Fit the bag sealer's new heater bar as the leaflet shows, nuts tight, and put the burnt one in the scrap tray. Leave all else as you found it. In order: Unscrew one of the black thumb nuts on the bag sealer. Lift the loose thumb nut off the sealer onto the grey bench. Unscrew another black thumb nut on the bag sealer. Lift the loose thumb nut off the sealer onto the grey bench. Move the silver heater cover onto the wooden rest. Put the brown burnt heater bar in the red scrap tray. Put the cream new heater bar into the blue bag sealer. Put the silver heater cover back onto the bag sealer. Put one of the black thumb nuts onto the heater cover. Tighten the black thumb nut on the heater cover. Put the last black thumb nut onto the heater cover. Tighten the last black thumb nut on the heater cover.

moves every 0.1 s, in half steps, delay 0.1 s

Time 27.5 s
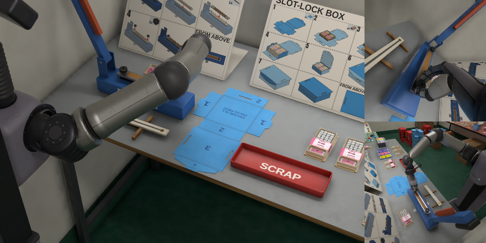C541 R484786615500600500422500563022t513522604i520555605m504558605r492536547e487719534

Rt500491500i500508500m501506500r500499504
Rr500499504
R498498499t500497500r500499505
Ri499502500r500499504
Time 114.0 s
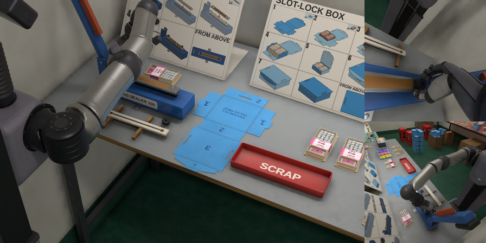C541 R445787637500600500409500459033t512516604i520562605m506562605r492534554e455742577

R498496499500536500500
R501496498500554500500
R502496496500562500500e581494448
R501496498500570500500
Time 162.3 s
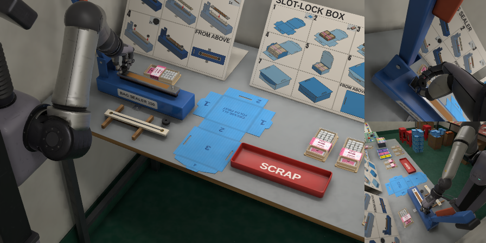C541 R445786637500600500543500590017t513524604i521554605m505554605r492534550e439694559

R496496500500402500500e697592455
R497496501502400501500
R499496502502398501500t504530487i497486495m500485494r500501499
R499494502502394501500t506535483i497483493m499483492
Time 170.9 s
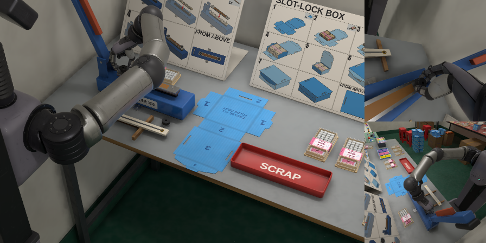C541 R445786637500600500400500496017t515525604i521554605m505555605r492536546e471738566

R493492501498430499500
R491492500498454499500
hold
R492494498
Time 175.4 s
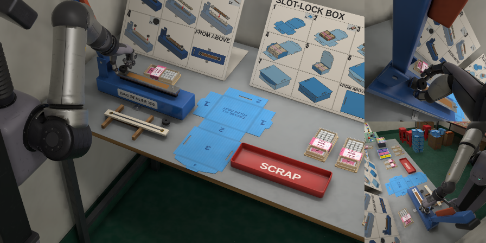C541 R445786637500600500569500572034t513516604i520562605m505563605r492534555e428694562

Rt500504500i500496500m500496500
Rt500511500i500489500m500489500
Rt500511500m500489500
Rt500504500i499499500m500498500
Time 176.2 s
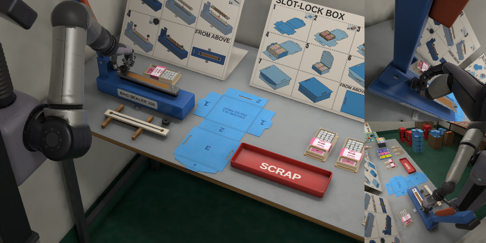C541 R444786637500600500569500572018t513525604i519555605m505556605r492534554e428694562

R501498498500496500500t502527488i498485495m500485493r500500498
R502498501500476500500m501485493r500500498e530496492
R502498501500454500500t503530486i497484494m501483492r500500498
R503498499500432500500t502527488i498486495m499485493r500500498
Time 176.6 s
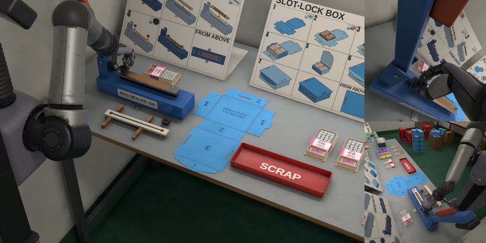C541 R444786637500600500564500577017t513525604i520554605m505555605r492534551e429694561

R501496498500420500500t502531485i498485494m499484492r500500498
R500498500500410500500t503534483i497483494m499482492r500501498
R498498499500404500500
R498498499500400500500t502531485i497486495m499484493r500501498
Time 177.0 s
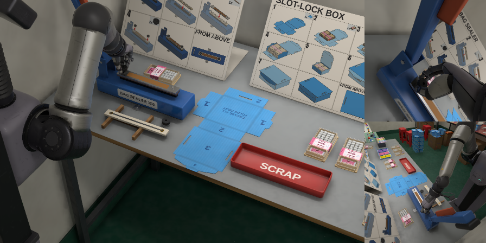C541 R444786637500600499524501597017t514525604i521553605m506555605r492534549e442694558

R500496500502400501500t501524490i497490496m497486494
R502496501502398501500r500501499
R502496501502394501500t504529487i498488496m499484493
R502496501502390501500t505533484i498485495m500483492
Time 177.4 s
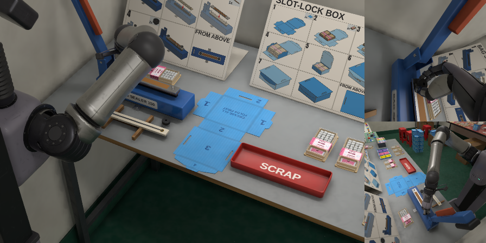C541 R444786637500600499468501595017t512524604i519553605m504555605r492535547e472710551

R499496502502386501500t504535482i498484494m501483492
R499496502502386501500
R496496503502386501500
R496496500500390500500e455556571
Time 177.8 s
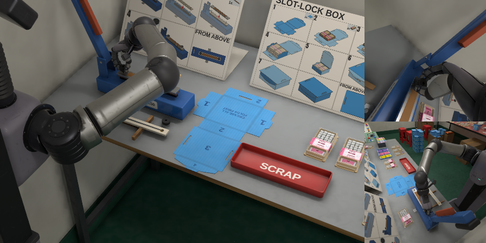C541 R445786637501600500418500557016t515525604i521553605m506555605r492536547e481730553

R496498500500394500500
R494498499500400500500t501534483m498482491
R494498499500404500500
R494498499498414499500
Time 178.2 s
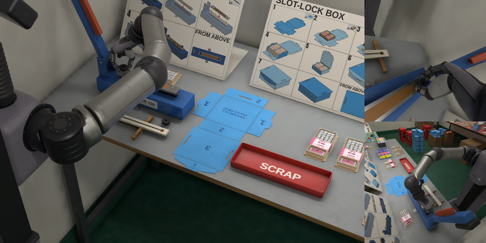C541 R445786636500600501400500501017t513525604i521553605m507556605r492536547e473738564

R493496501498422499500
R493496501499444497500
Rt505532483i497485494m497480490
hold
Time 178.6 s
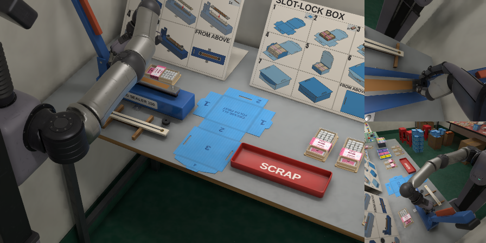C541 R445785637499600500408499462017t511526604i521553605m508557605r492536547e457741575

hold
Rt506532485i496487495
Rt506525490i496491497m496484493r500501499
R494494499t506529487i496488496m496482492
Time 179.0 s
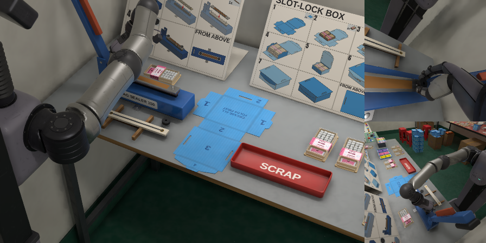C541 R445785637500600500409500459017t512525604i521553605m508556605r492536547e455741577

R496486500t506533484i497486494m497481491
R496478498t504534482i497484493
R496470498t503533484i497485494
R495466496500504500500t501526489i497490497m497486494
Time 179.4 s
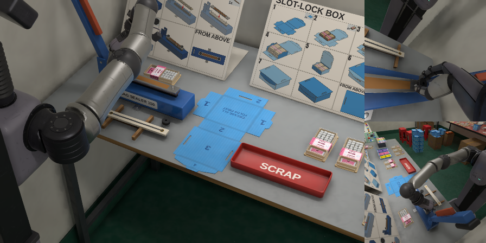C541 R445783637500600500409500459017t515525604i521553605m507555605r492537546e454740577

R493466492500512500500t501525490
R487468485500522500500m498487494
R481476475500530500500r500500501
R473486465500536500500t500526489i498488495m500486494e585482439
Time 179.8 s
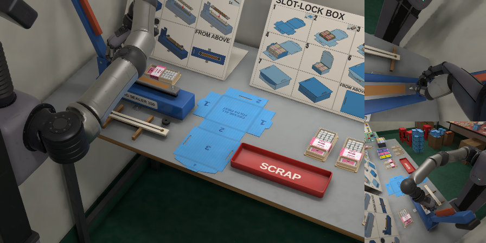C541 R444778635500600500406500466017t515525604i520554605m504555605r492537546e459737574

R466494459499540502500t501529487i498486495m500484493e580486434
R464498456499542502500t501532484i498484494m500483492e573492435
R464500454499542502500t502534483i498484494m500482491
R464502454500542500500
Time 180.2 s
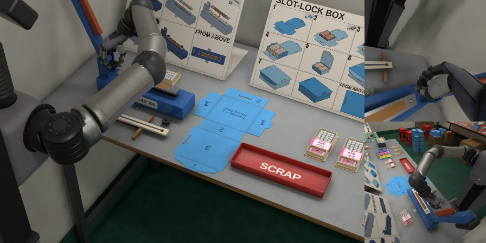C541 R439777629500600500401500488016t515525604i521553605m505555605r492537547e472734564

R464506454500542500500
R466514459502544501500
R471528468501544503500
R478540481501544503500
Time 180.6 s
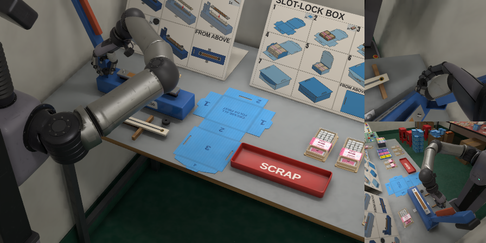C541 R433779622501600500401501513016t515525604i521553605m505555605r492537547e480731554

R485550490499544502500
R488552497500542500500t501532484i497486495
R491554500500540500500t499525490i498490497m500486494r500500499
R492552503500532500500t499524490m500487494
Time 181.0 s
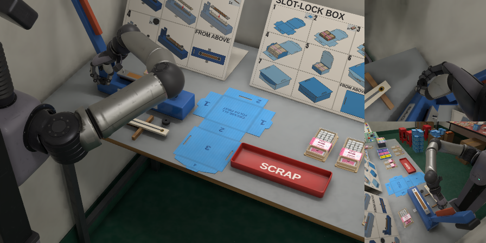C541 R431787620500600500407500537016t514525604i521553605m505555605r492537547e484731549

R492552503500522500500e501512503
R494548504e502522505
R495546502e501524507
R497540501
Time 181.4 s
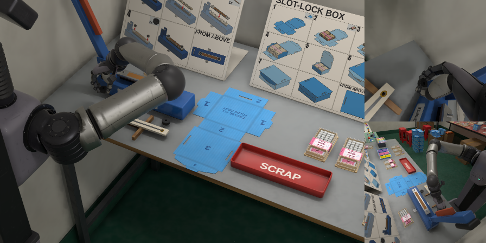C541 R430796621500600500412500548017t512526604i521553605m505557605r492537546e484732548

R496536500
R496534500
R495530502
R495524502
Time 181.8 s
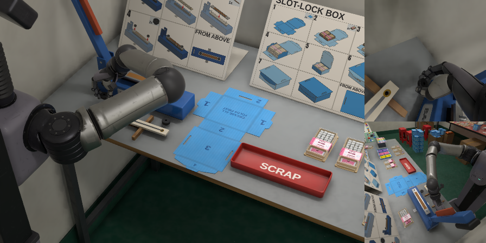C541 R430802621500600500412500548017t512526604i521553605m505557605r492537546e484735550

R497514501
R497506501
Rt503523491m500484493r500500501
hold
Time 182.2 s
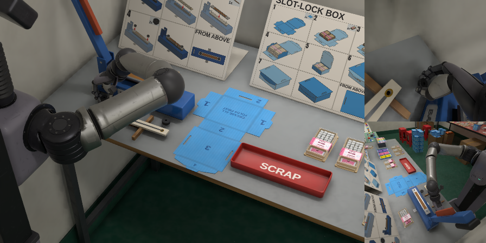C541 R430805621500600500412500548017t512526604i521553605m505557605r492537546e484737551

hold
R497506501
R497512501
R498518499
R500518500
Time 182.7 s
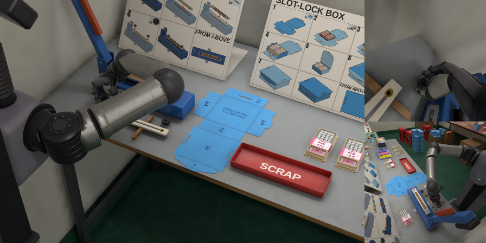C541 R429806622500600500412500548017t512525604i521553605m506556605r492537547e484737551

R501514498
hold
Rt503526489i497489496m498484493
R498504499t504529487i497488495m498482492
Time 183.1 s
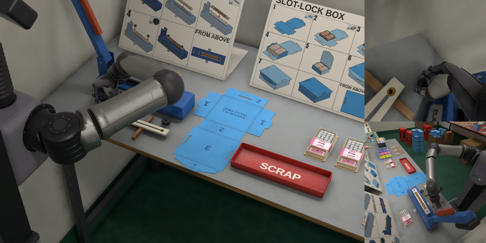C541 R430808621500600500412500548017t512525604i521553605m506556605r492537547e484738551

Rt505532484i497486494m499481491
Rt505533483i497485494m500481491
Rt502518493i499492497m500490496
Rt499500500i500500501m499500500
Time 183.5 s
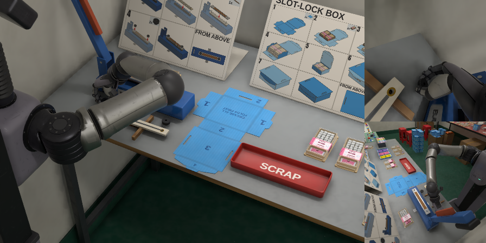C541 R430808621500600500412500548016t513525604i520553604m504556605r492537547e484739551

Rt499498500i500502500m500502500
Rt499498500i500503500m500503500
Rt500497500i500504500m500504500
Rt500491500i500508500m500508500r500499502
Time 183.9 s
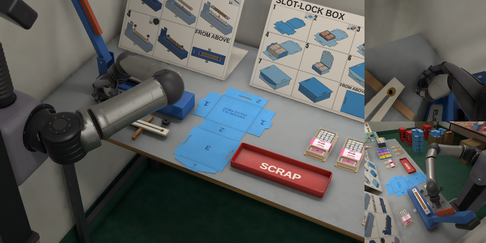C541 R430808621500600500412500548021t512523604i521555605m504558605r492537547e484738551

Rt500486500i499512500m500512500r500499504
Rt500486500i499513500m501512500r500499504
Rt500488500i499511500m501510500r500499505
Ri499508500r500499504
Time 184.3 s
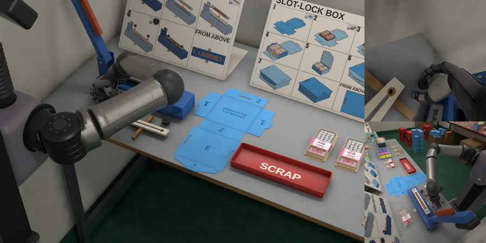C541 R430808621500600500412500548045t512511604i520567605m505569605r492535551e484738551

Rt500496501m501504501r500499504
Rt500503501i500498501m500497501
Rt500505501i501495501m500496501
Rm500495500
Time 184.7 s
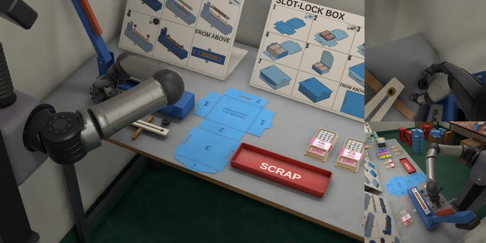C541 R430808622500600500413500548052t512507605i519571605m505572605r492534555e484739551

Rt500504500m500495500
Rt501514498i500494499m500494499r500500499
Rt502529493i499486497m500488497r500500497
Rt504539487i498479496m499483495
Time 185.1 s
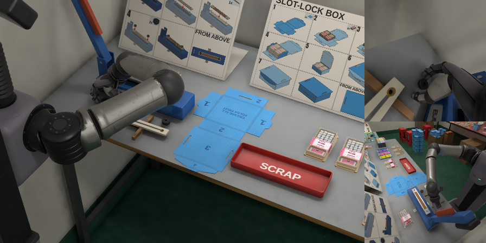C541 R430808621500600500413500548038t513515604i520566605m505565605r492534555e484738551

Rt502523493i499487498m500488497
R498492499t498480504i501510502m500507502r500500502e500494500
R498500499t498476503i501512501m501508502
Rt498475502i501513501m501509502
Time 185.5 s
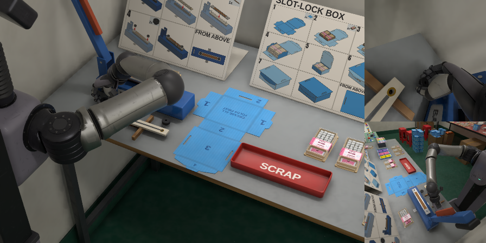C541 R430808621500600500412500548035t513517604i520564605m505565605r492534554e484738551

Rt500492500i500504500m500503500
Rt500501500i500499500
Rt500505500
R500500500m500502501
R502496501
R504490502500502500500t500503500i499499500
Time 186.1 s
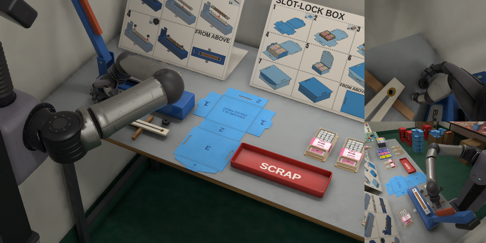C541 R430808621500600500412500548045t512510605i520568605m505568605r492534555e484738551

R505484503500506500500
R506480501500514500500t500501500
R508476502500522500500t500499500m500499499
R511476501500528500500t500499500
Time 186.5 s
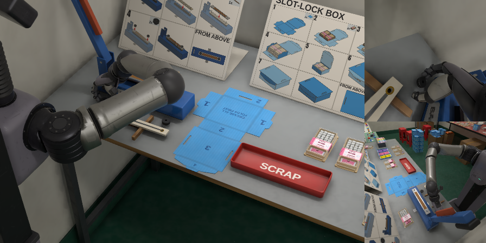C541 R431806622500600500415500552044t512512605i519567605m505569606r492534555e484736550

R513474502500532500500
R515474501500536500500
R519476502500538500500e496456485
R523478502500540500500e494456484
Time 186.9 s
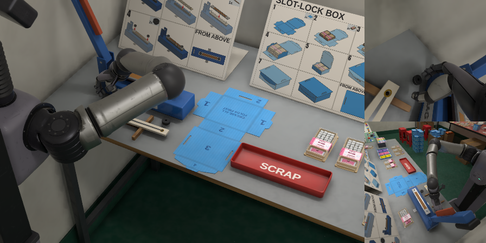C541 R433802622500600500424500565044t512511605i519567605m505568605r492534555e484730548

R530482503500542500500e492454485
R533486505500544500500e487448489
R535490506501546498500e478440496
R540494508501546498500e468436502
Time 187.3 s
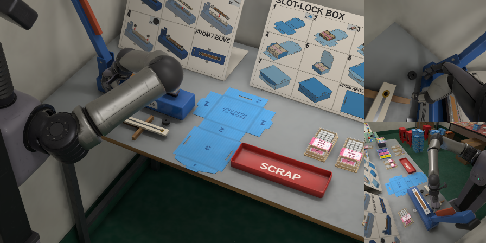C541 R437799622499600500441500581044t512511605i519567605m507567605r492534555e483723546

R549498514500548500500m497501501
R556500518500552500500i500501500m495502501e448430515
R562504523498554499500m493504501e449438518
R567508526496556498500e459458516
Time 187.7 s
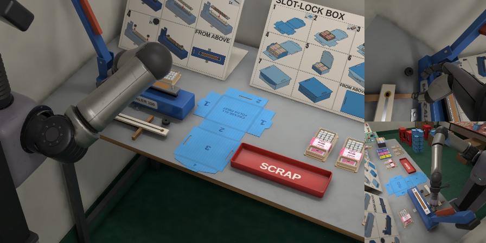C541 R441797621499600502465498594039t512511605i521564605m511560603r492534555e475709546

R564518524494556499500m493512504
R570518525495556497500m493517506
R578516527497558496500i499507500m493522506
R511508510499496502500t500504500i498507501m493525508e502498496
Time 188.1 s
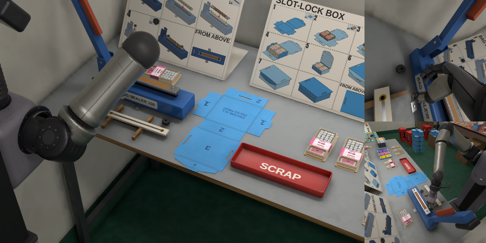C541 R444796621498600501487499599031t512511605i522559604m506550599r492534555e473707547

Ri498512502m493531508
Ri498514502m492534507
Ri498514502m491538507
Ri499515501m492542506
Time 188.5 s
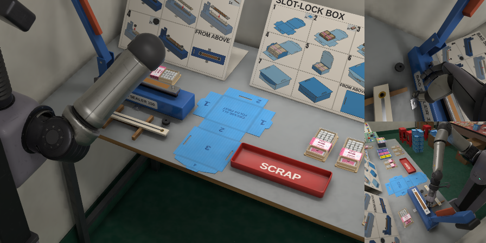C541 R445796620496600501485498599026t513514605i519557604m503547599r492534555e474706545

R506508516i499515501m493544505
R506508516498502499500i500515501m494546504
R506506516i500515500m496547503
R506506516i501515500m497546503
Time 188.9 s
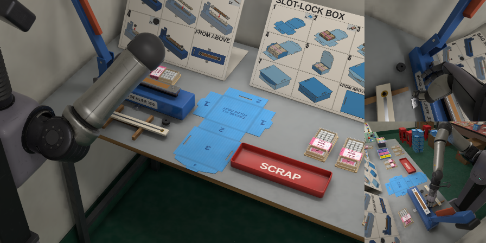C541 R445796619497600501486499599029t513514605i518561605m502551601r492534555e474706545

R503506517m498545503
R503506517i501513500m499544502
R503506517m500543502
R502506514i501511500m501543501
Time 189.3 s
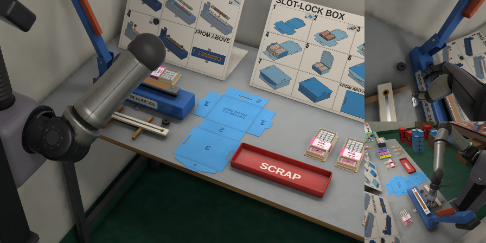C541 R445796619497600500486499599033t513515605i519565606m503554602r492534555e474706544

hold
R502506514m502541501
Ri501506499m503539500
hold
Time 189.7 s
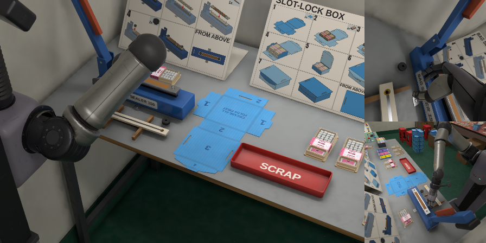C541 R445795618497600501486499599037t513515605i520570606m505559604r492534555e475706543

Ri500503500
Ri500501500
Ri499500500
R502506514i499499500m500536500
R499504511i499498500
R497502505i500497500m499536499
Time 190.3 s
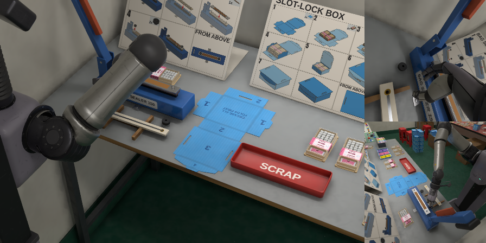C541 R445795618497600501486499599038t512515605i520570605m507561604r492534555e475706543

R496500500i500495500m498536499
R496494500
R499488502i500497500m497531499
R501484507m497527498
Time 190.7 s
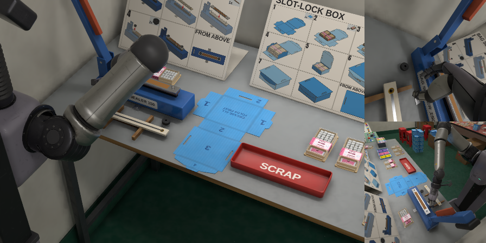C541 R444795616497600500486500599040t512515605i520565605m506570606r492534555e475706542

R502480510m496524498
R502484510m496519498
Rm500483501
Rm501476500
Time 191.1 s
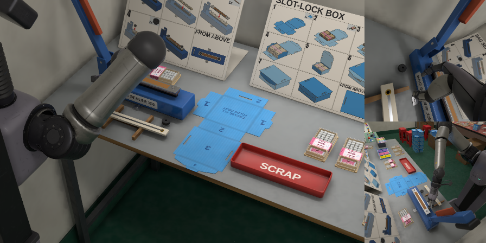C541 R444793617497600500486499599050t512515605i520564605m504590606r492534555e474703541

Rm502476499
hold
hold
hold
